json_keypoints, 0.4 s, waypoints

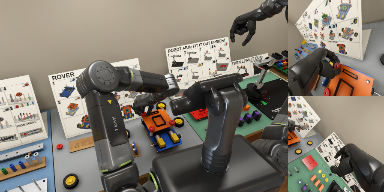R 460 -351 409, 0 0 -100, 91 42 0, 17, tips 15 24 124, 15 69 126, 6 44 74, -10 40 66, -21 40 59. L 474 50 101, 0 0 -100, -58 -82 0, 18, tips 15 -30 125, 24 -62 125, 7 -63 125, -10 -40 62, -20 -39 55. Base. Camera -156 249 758, 73 -23 -64, -30 -95 0
{"right": {"points": [460.5, -351.2, 529.2, 443.6, -358.6, 409.2, 477.4, -343.0, 409.2], "thumb": [15.4, 24.2, 124.1], "index": [15.4, 69.4, 125.7], "middle": [6.5, 43.6, 73.8], "ring": [-9.8, 40.0, 65.8], "little": [-20.9, 39.6, 59.4]}, "left": {"points": [474.4, 49.5, 221.4, 463.4, 34.4, 101.4, 485.2, 65.2, 101.5], "thumb": [14.7, -29.9, 124.6], "index": [24.0, -62.0, 125.4], "middle": [6.8, -63.3, 125.0], "ring": [-9.8, -40.0, 61.7], "little": [-20.5, -39.2, 55.2]}, "base": [0.0, 0.0, 0.000]}

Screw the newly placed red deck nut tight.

{"right": {"points": [460.7, -351.2, 529.1, 443.3, -358.9, 409.1, 477.7, -342.9, 409.1], "thumb": [15.8, 23.8, 124.7], "index": [15.3, 68.4, 125.4], "middle": [6.5, 43.7, 73.8], "ring": [-9.9, 40.1, 65.8], "little": [-21.0, 39.2, 60.0]}, "left": {"points": [475.4, 50.3, 221.5, 468.1, 41.7, 101.4, 482.3, 59.8, 101.5], "thumb": [16.3, -43.8, 120.8], "index": [23.0, -56.5, 123.9], "middle": [6.5, -58.8, 123.5], "ring": [-9.8, -40.9, 57.7], "little": [-20.5, -40.0, 52.4]}, "base": [0.1, 0.1, 0.000]}
